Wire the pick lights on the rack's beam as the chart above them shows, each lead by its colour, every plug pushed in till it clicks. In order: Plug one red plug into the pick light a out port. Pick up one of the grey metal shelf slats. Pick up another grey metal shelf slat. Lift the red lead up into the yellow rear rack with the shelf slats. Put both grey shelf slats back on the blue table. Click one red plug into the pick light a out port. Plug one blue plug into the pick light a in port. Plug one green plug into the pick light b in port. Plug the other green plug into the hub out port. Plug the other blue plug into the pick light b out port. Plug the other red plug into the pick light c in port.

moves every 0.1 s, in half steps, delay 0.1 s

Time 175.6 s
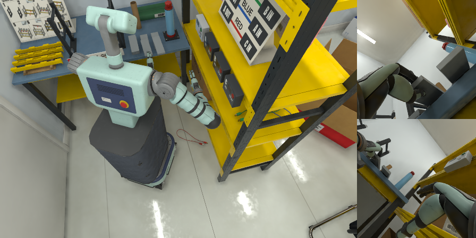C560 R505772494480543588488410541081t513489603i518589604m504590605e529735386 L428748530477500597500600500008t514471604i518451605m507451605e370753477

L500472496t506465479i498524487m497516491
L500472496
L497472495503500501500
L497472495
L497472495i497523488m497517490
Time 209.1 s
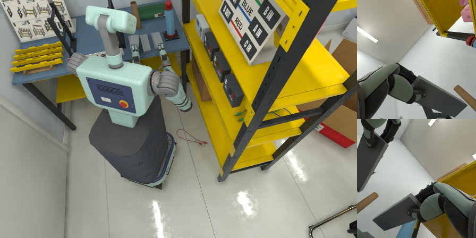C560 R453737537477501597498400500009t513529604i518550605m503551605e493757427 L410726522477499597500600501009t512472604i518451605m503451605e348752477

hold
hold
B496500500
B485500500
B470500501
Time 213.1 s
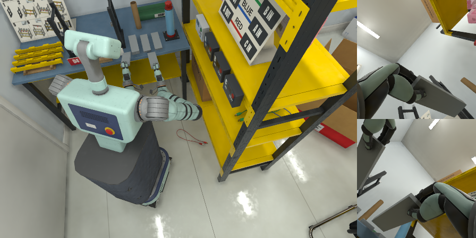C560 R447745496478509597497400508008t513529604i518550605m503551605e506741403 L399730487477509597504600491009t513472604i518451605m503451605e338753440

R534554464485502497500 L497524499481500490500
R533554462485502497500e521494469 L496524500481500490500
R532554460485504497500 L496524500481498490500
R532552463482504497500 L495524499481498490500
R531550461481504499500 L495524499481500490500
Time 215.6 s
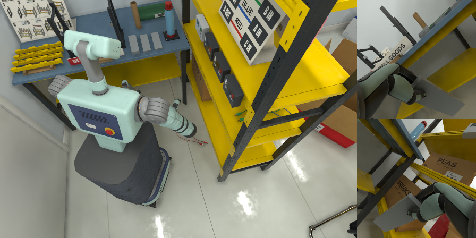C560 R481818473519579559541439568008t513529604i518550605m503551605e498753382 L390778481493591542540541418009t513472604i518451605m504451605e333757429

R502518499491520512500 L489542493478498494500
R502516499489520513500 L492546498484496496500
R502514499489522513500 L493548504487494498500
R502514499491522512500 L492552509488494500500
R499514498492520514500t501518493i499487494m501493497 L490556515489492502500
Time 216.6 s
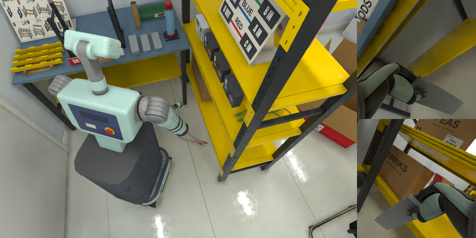C560 R481829471513591538579467552008t512529604i518549605m504551605e487757386 L384809486494598518553518417009t513472604i518451605m504451605e333756433

R494508490496520516500e490502511 L479548519498482489500
R493508488496520516500 L487542514497482488500
R495508487496520516500 L495536507499482487500
R495508487496522516500 L500530500499482487500
R494506485496520516500 L504524495497484488500
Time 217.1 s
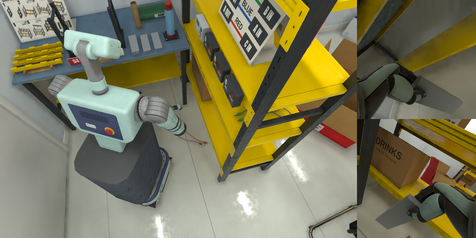C560 R479833467505594532592483536008t512529604i518549605m504551605e484758387 L381823490502599515569509428009t513472604i517451605m504451605e338757431

R495506487495520515500 L508522491496484486500
R493508488495520515500 L507520489498484485500
R491506489497520515500t503518493i499487495 L509518488498484485500
R490506487497522515500 L507518489497484488500
R489506485495522515500 L509516488497484488500
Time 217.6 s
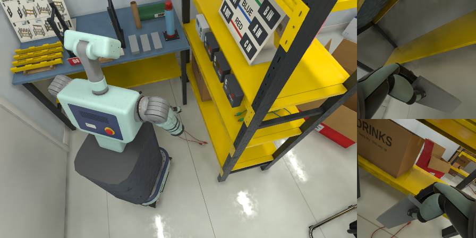C560 R476836464496596529599499517008t513529604i518549605m504551605e480758387 L384830487513598513580497440009t513472604i517451605m504451605e343759428

R487506486495520515500 L509516488497482488500e512502500
R489506485496520516500 L509516488496482486500
R487506486496520516500 L509514488495484487500e511500503
R486504487495520515500 L510514485496482489500
R487504486495522515500 L509514483497482488500
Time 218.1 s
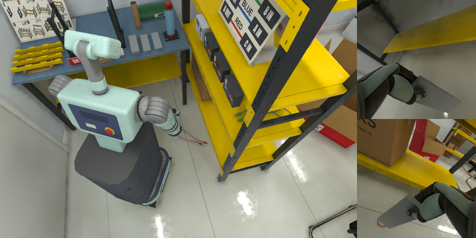C560 R472839460487596526599514497008t513529604i518549605m504550605e477759387 L387836483523596513588485454009t513472604i517451605m504451605e346759427

R487504486496520514500 L509512483496486489500
R488502488498516513500 L508508486497488490500
R492500491498512508500 L506504487498490492500
R494500494499508505500 L503502489500492496500
R495498496 L501500495499496498500
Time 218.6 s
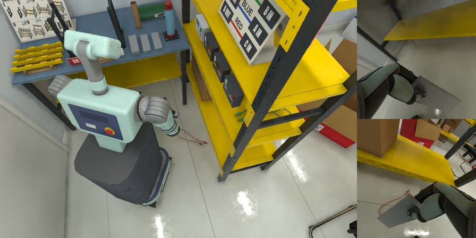C560 R469841457481595525595525481008t513529604i518549605m504550605e474760387 L390840479530594513591476466009t513472604i517451605m504451605e349760424

hold
hold
hold
B501500497
B504502488
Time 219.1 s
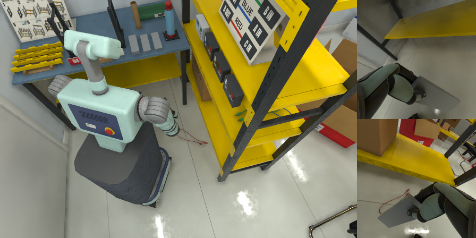C560 R469841457480595525595525480008t513529604i518549605m504550605e474760387 L390840479530594513591475467009t513472604i517451605m504451605e349760424

Rt504518493 B507503474
B511504461
B515506451
B518507441
Rt502519492m500495498 B520507434
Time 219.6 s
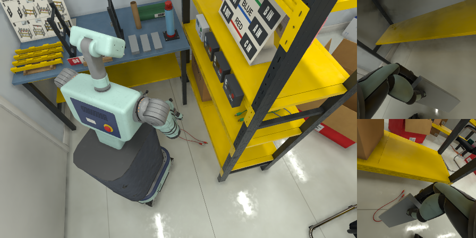C560 R480841453484595528591525467008t514529604i518549605m504549604e475760384 L405840486532594509586476455009t513472604i517451605m504451605e356760435

B521507429
B522507427
B522508428
B521508432
B519507437
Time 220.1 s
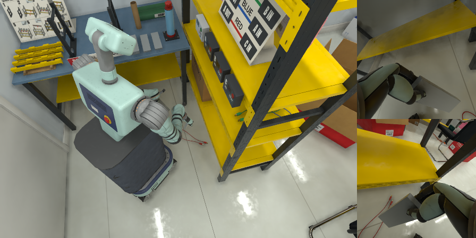C560 R500841441492595531579525444008t514529604i518549605m504549605e477760376 L437840493533594500570476433009t513472604i517451605m504451605e375760457

B516506445
R501496497 B513504456
B510503468
B506502481
hold
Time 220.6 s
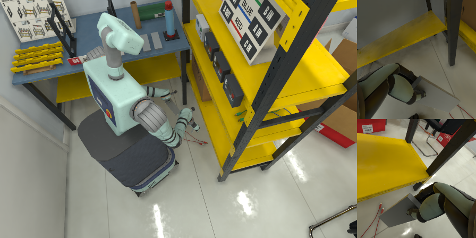C560 R511841430497595532568525431008t514529604i518549605m504549605e476760369 L457840492532594494558476422009t513472604i517451605m504451605e392760469

Rt501519493
hold
hold
hold
R499498498 L499498498
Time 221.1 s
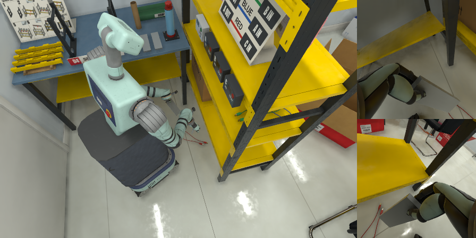C560 R511841430498595532567525431008t514528604i518549605m504550605e476760369 L458840492532594494557476422009t513472604i517451605m504451605e394760469

R496506498e490512503 L496506498e501510502
R496520498e481528504 L496520498e499524503
R496532498498500501500e482546501 L497532499498500501500e499542505
R499540498e485554502 L497540499e498552508
R499550498500500500500e484556505 L499548498e499554505
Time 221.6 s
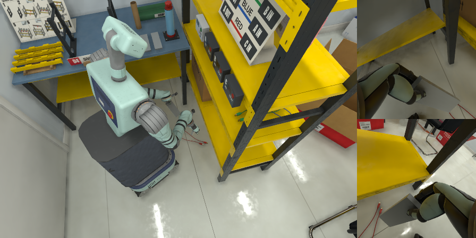C560 R510847429497595531567525430008t514528604i518549605m504550605e473765369 L457846492532595493558475422009t513472604i517451605m504451605e393765470

R499550498e487554505 L499550498e502552503
R497542499e491552501 L499542498e499552505
R497536499e495552499 L499536498500500500500e496552509
R499532498500500500500e495552496 L499534498e494552510
R500534500e495552499 L497534499e494552510
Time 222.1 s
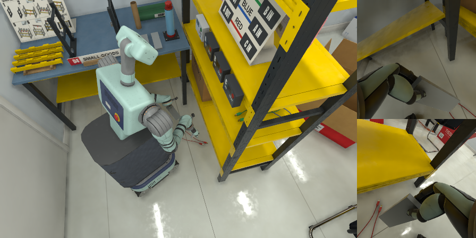C560 R510861429496595531567525430008t514528604i518549605m504550605e470781370 L457860491531595493558475422009t513472604i517451605m504451605e393780471

R498538501e496552500 L497536499e495552507
R499538498e495552499 L499538498e497552506
R499536498e495552499 L500536500e498552508
R500534500e495552499 L500534500e499552510
R500532500e495552499 L500532500e497552511
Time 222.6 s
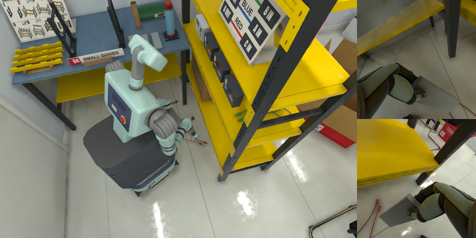C560 R510872429496595531567525430008t514528604i518549605m504550605e468795369 L456871491531595493558475422009t513472604i517451605m504451605e391794474

R500530500e495552499 L503532501e496552509
R501532502e496552500 L503532501e498554508
R501534502e494552501 L501532502e497554511
R502528503502500499500e493552500 L501526502502500499500e495554512
R504516502502500496500e492550498 L503516501e494552513
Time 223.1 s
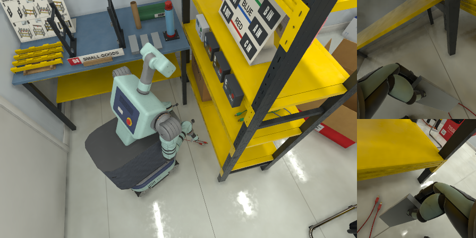C560 R510882429496595531567526430008t514528604i518549605m504550605e466810368 L457881492531595493558475422009t513472604i517451605m504451605e389809476

R504504502 L504504502501500497500
R501496502 L504496502
R500494500 L500496500502500499500t502481493
R498500497
hold
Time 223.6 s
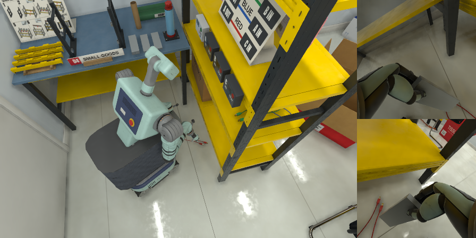C560 R511883430498595532568525431008t514528604i518549605m504550605e465816368 L458882492533594494557475422009t513472604i517451605m504451605e388816478

Rt501519492m500496499 L499498498
L500500496
L502508492502500499500
L505516485505500497500
L507524477508500498500
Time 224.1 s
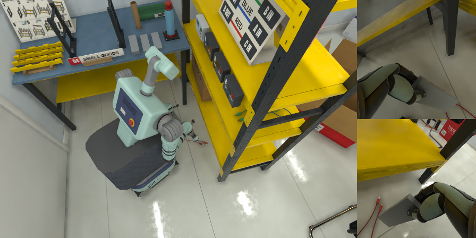C560 R511883430498595532568525431008t513529604i518549605m504550605e465816367 L458884491533594495557476422009t513473604i517451605m504451605e389816477

L511530471508500498500e522508487
L510534469510500497500e529506497
L509538472510500497500
L505540476510500497500e531502486
L502542480511500496500
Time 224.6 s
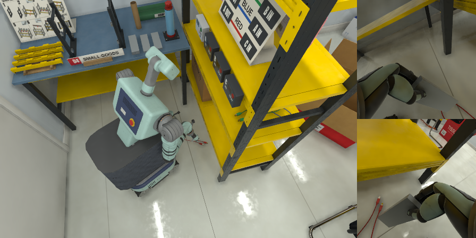C560 R511883430498595532567525431008t513529604i518549605m504550605e465816367 L461895484535594504557482420009t513473604i517451605m504451605e395817473

L502542487511500496500
L501542490507500496500
L499542494
L498540497502500499500
L497538499
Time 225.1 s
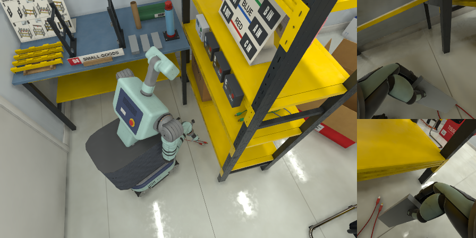C560 R511883430498595532568525431008t513529604i518549605m504550605e465816367 L462908481538592511556486419009t513473604i517451605m504451605e405817469

L500532500
L498522501
L498510501
L500502500
hold
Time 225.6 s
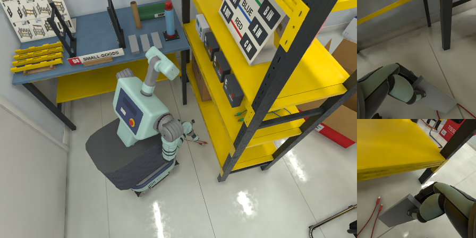C560 R511883430498595532568525431008t513529604i518549605m504550605e465816367 L462915482538592511556487419009t513473604i517451605m504451605e414816466

Rm500494498
hold
L497498499
L497504499
L497506502500502500500
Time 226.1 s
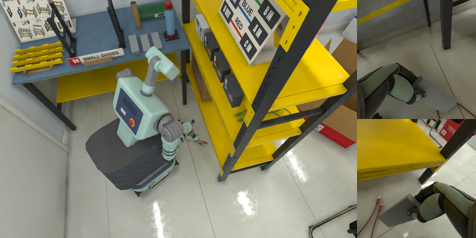C560 R511883430498595532568525431008t513529604i518549605m504550605e465816367 L461916482538592511556487418009t513473604i517451605m504451605e414816466

L495502507
L494498513
L488496519
L483496522
L481496523
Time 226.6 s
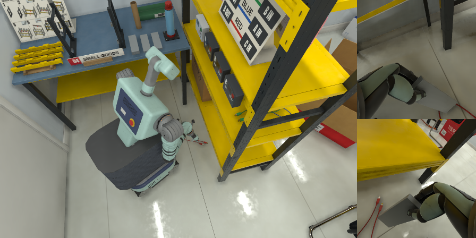C560 R511883430498595532568525431008t513529604i518549605m504550605e465816367 L459917485538592511556487418009t513473604i517451605m504451605e414816468

L481496523
L482496520
L479498519
L477496516e480500517
L477496516
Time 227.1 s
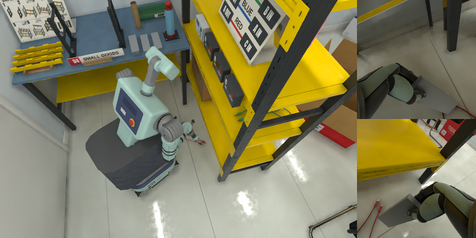C560 R511883430498595532568525431008t513529604i518549605m504550605e465816367 L454917491538592511556486418009t513473604i517451605m504451605e407817471

Rt503519493m500494497 L478498513
L477496511
L478496510
L476496510
L473496509
